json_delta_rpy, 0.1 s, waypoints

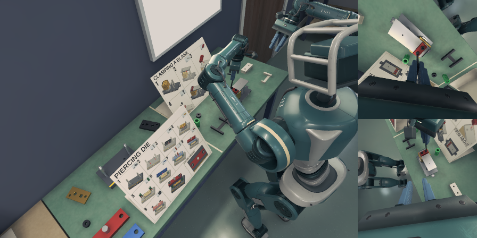R 418 -259 1108, -1 57 -82, 100 1 0, 26. L 483 -54 998, 6 5 -100, -66 75 0, 5. Base. Camera -170 618 1814, 57 -28 -77, -56 -82 -12

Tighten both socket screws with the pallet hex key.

{"right": {"position": {"x": 0.2, "y": 0.7, "z": -0.1}, "rotation": {"roll": 0.0, "pitch": -0.1, "yaw": 0.1}}, "left": {"position": {"x": 1.0, "y": -0.4, "z": -2.0}, "rotation": {"roll": 0.7, "pitch": 0.8, "yaw": -9.0}, "grip": 0.00}, "base": {"forward": 0.1, "left": 0.5, "turn_left": 0.0}}
